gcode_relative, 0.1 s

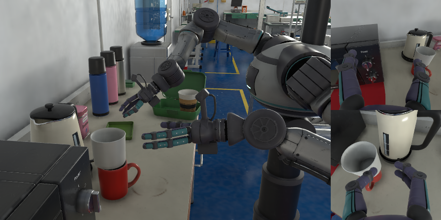R 457 23 207, 72 36 -59, 42 -91 -4, 26, tips 0 -19 96, 8 18 97, -8 18 97. L 312 331 298, 98 -12 -15, -14 -98 -14, 83, tips 0 50 96, 8 -49 97, -8 -49 97. Camera 237 783 515, 13 -92 -36, -99 -14 0

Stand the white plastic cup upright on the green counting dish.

T1 G91 G1 X3.0 Y8.5 Z0.5 A-0.1 B0.0 C1.5 S26.1
